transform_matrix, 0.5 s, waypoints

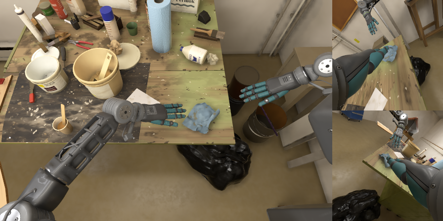R 485 -207 896, 1 7 -100, 8 99 8, 30, tips 56 104 74, 27 143 97, 4 153 102, -18 144 98. L 460 226 875, 11 -6 -99, -16 98 -8, 30, tips 56 -104 74, 27 -144 97, 5 -153 102, -18 -147 96. Base. Camera 145 215 1587, 46 -3 -89, -13 -99 -4
right matrix: -0.997 0.077 0.005 0.485 0.078 0.994 0.075 -0.207 0.001 0.075 -0.997 0.896; gripper: 0.030; thumb: 0.056 0.104 0.074; index: 0.027 0.143 0.097; middle: 0.004 0.153 0.102; ring: -0.018 0.144 0.098
left matrix: -0.982 -0.156 0.108 0.460 -0.163 0.985 -0.059 0.226 -0.097 -0.076 -0.992 0.875; gripper: 0.030; thumb: 0.056 -0.104 0.074; index: 0.027 -0.144 0.097; middle: 0.005 -0.153 0.102; ring: -0.018 -0.147 0.096
base: 0.000 0.000 0.000

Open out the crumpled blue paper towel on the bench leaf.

right matrix: -0.996 0.086 0.007 0.482 0.086 0.996 0.022 -0.210 -0.005 0.022 -1.000 0.899
left matrix: -0.860 -0.496 0.122 0.429 -0.501 0.866 -0.010 0.178 -0.100 -0.070 -0.993 0.870; gripper: 0.029
